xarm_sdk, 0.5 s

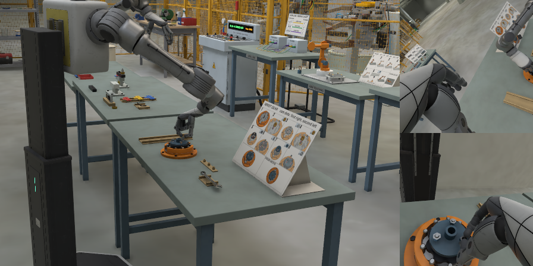R 470 -155 72, -27 -10 -96, -49 87 5, 0, tips 18 40 122, 19 62 124, 7 48 68, -11 47 61. L 569 212 466, 0 0 -100, -64 77 0, 104, tips 9 10 133, 25 -112 135, 6 -113 135, -11 -113 131. Base. Camera -840 -1970 743, 59 76 -28, 79 -61 2
right.set_servo_cartesian([470.0, -155.0, 72.4, 177.1, -16.5, -149.9])
right.set_gripper_position(0)
right.move_thumb(17.9, 39.9, 122.5)
right.move_index(18.8, 62.0, 123.9)
right.move_middle(7.1, 47.9, 68.3)
right.move_ring(-11.0, 46.5, 60.7)
left.set_servo_cartesian([569.1, 211.7, 466.1, 179.8, 0.1, -140.1])
left.set_gripper_position(850)
left.move_thumb(8.8, 9.9, 133.1)
left.move_index(24.9, -112.5, 134.8)
left.move_middle(6.5, -112.6, 135.3)
left.move_ring(-11.4, -113.3, 131.3)
base.move(0.0, 0.0, 0.0)

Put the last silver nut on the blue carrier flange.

right.set_servo_cartesian([469.3, -155.0, 66.0, 177.2, -16.4, -149.9])
right.set_gripper_position(19)
right.move_thumb(17.8, 37.3, 122.4)
right.move_index(18.8, 63.5, 123.8)
right.move_middle(7.1, 48.4, 67.7)
right.move_ring(-10.9, 46.5, 61.3)
left.set_servo_cartesian([568.4, 211.3, 466.5, 179.9, 0.1, -140.1])
base.move(0.0, -0.1, 0.0)
